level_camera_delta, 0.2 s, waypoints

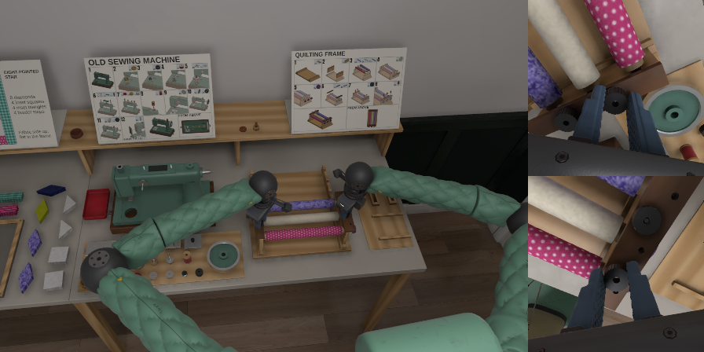R 333 1237 822, -1 100 0, 69 0 73, 23. L 37 1245 785, -1 100 1, -55 0 -83, 23. Base. Camera 1391, 3 78 62, 100 -4 0

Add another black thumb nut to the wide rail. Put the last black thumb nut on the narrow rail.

R498505501500500500492 L500500500500500500490 B500500500
